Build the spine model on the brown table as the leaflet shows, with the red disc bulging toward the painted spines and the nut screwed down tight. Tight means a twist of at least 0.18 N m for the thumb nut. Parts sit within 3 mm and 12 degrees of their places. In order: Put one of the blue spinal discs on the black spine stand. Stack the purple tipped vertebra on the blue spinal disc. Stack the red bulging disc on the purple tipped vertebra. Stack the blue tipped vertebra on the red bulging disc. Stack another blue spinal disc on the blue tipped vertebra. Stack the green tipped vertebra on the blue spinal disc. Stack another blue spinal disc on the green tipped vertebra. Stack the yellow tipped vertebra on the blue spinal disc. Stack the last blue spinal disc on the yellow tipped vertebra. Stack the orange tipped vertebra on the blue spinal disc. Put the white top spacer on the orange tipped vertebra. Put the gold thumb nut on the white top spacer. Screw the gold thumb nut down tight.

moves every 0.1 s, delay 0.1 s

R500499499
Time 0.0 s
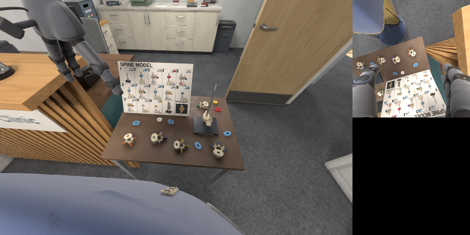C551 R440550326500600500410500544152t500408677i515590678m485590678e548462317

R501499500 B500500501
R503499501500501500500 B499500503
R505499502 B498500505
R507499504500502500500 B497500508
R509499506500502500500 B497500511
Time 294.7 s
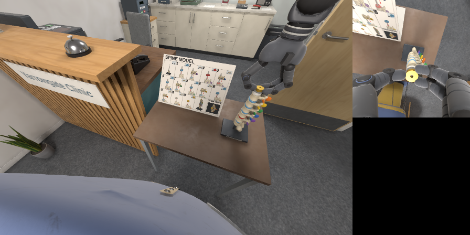C551 R581573342500600499593499464017t500478658i515517659m485518659e643455257

R499499500501533499500
R498500500500533500500m500497499
R498500500500533500500
R499499500500533500500
R499499499500533499500
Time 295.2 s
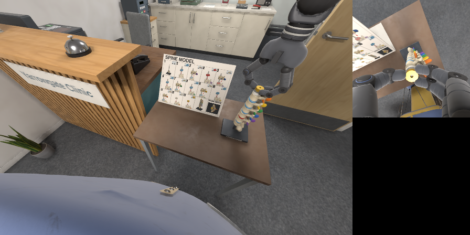C551 R581573342500600499549499413017t500478658i515517659m485518659e647459259

R499500499500532499500
R498500500500533500500
R499499500500533500500
R499499499500533499500
R498500499500533499500
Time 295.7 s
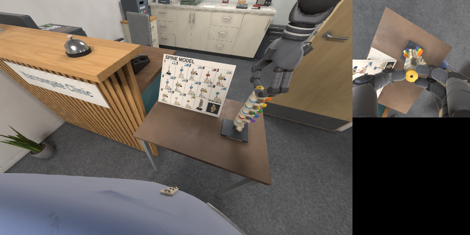C551 R581573342500600499495499400017t500478658i515517659m485518659e650463261

R499500499500533500500
R499499500500533500500
R499499499500533499500
R498500499500533499500
R498500499500533500500
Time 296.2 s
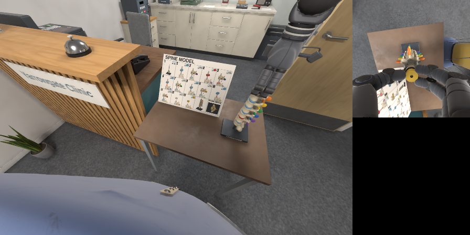C551 R581573342501600499432500427017t500477658i515517659m485517659e652467262

R499499499500533500500
R499499499500533500500
R498499499500533499500
R499500499500533499500
R498500499500533500500
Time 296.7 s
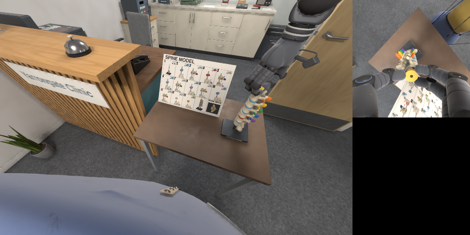C551 R581573342501600499403500475017t500477658i515517659m485517659e655471264

R498499499500533500500
R499499499500533500500i500499500m500497498
R498499499500532499500
R498500499500533499500
R498500499500533500500
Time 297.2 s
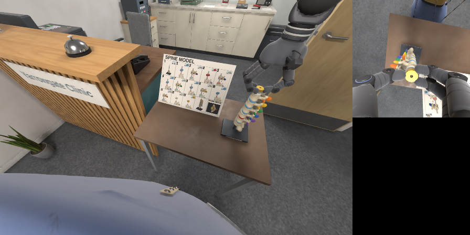C551 R581573342501600499409501542017t500477658i515517659m485517659e656475266

R498499499501533500500
R498499499500533499500
R498499499500533500500
R498500500500533500500
R498499499500532499500
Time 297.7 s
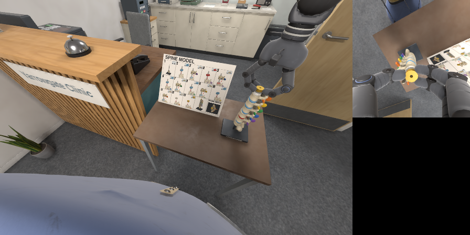C551 R581573342500600499446501584017t500477658i515517659m485517659e658478267

R498499499500533499500
R498500499501531500500
R498500499501527500500
R498499499500522500500
R498499500500516499500
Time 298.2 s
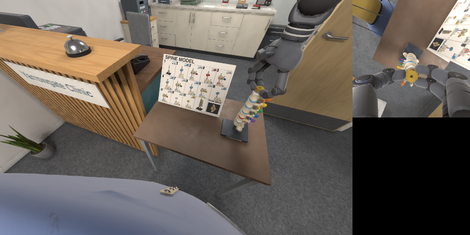C551 R581573342500600499497501600017t500478658i515517659m485518659e659481269

R498500500500510499500
R498499499500505500500
hold
hold
Ri500499500m500498499
Rt500501500i500499500m500499500
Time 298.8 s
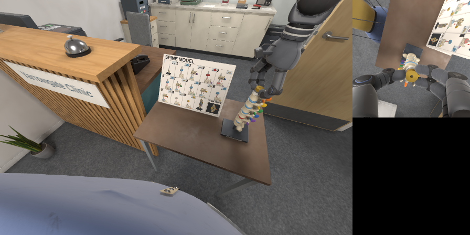C551 R580573341500600499507501600019t500477658i515518660m485519659e659482269

Rt500499500i500501500m500501500
Rt500497500i500503500m500503500
Rt500496500i500504500m500504500
Rt500494500i500508500m500506500
Rt500497500m500506500
R499499500
Rm500502501
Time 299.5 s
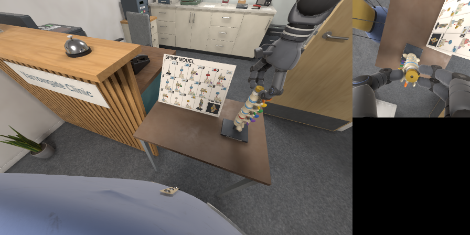C551 R581573342500600499507501600031t500472658i515525660m485526659e659482269

hold
R499499500500497500500e499496496
R499499500500491500500e495487492
R498498499500483500500e491478488
R498498499500475500500e485467483
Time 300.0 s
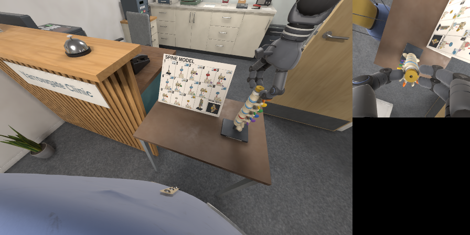C551 R580573342500600499488501599032t500472658i515526660m485527660e656475266

R499498499501468500500e483466481
R499498499501461500500e490479487
R500498499500456501500
R500499499499454501500e499496495
R500499499500454500500
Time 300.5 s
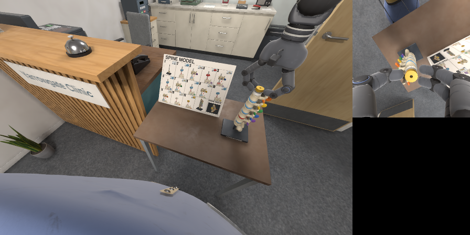C551 R581573342500600499427501568032t500472658i515526660m485527660e651464261

R499498500500454500500e497495496
R499498500500454500500
R499499500500454500500e497495497
R499499500500454500500
R499498500500453500500e496494497
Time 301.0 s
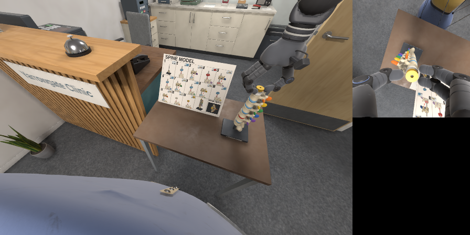C551 R581573342501600499402500478032t500472658i515526660m485527660e648461259

R498498500500452500500
R498498500500453500500e496495497
R499499500500455500500
R499499500500455501500e502502501
R498499500499453501500
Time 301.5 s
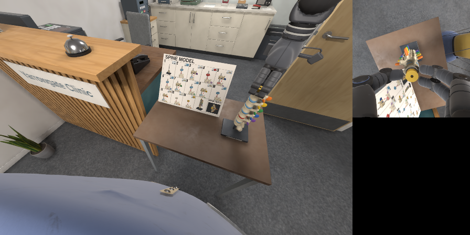C551 R581573342500600499447500415032t500472658i515526660m485527660e646458258

R498499500500452500500
R497498500500452500500e495494497
R497498499500451500500
R497499499500452500500e495494497
R498499500500452500500
